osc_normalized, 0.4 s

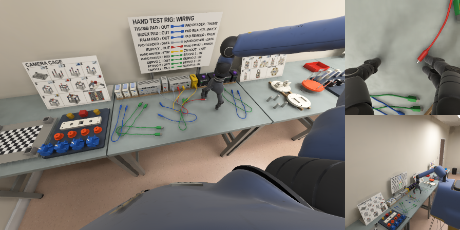R 639 -406 25, 0 0 -100, 95 30 0, 110, tips 0 -67 177, 15 66 178, -15 65 178. Base. Head -12 52. Camera 128 -23 613, 60 -12 -79, -21 -98 0

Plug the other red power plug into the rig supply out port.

[0.011, 0.000, 0.015, 0.000, 0.000, 0.000, -0.41, 0.000, 0.011, 0.000, 0.000, -0.012, 0.000, 0.000, -0.012, 0.000, 0.000, 0.000, 0.000, 0.000, 0.000]
